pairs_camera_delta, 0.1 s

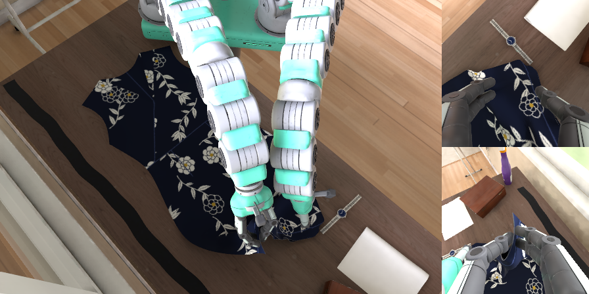R 86 210 858, 17 84 51, -96 27 -12, 0, tips 0 -9 146, 12 5 146, -12 5 146. L 244 171 1047, 31 41 86, -9 91 -40, 66, tips 0 42 145, 12 -41 147, -12 -41 146. Camera 1878, 2 -42 -91

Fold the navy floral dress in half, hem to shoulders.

R: position x=-2 y=+1 z=-2 thumb thumb_x=+0 thumb_y=+27 thumb_z=-15 index index_x=+0 index_y=-20 index_z=-10 middle middle_x=+0 middle_y=-19 middle_z=-10 | L: position x=+20 y=+25 z=+3 rotation rx=-0.1 ry=-2.1 rz=-3.4 thumb thumb_x=+0 thumb_y=+0 thumb_z=+0 index index_x=+0 index_y=+0 index_z=+0 middle middle_x=+0 middle_y=+0 middle_z=+0
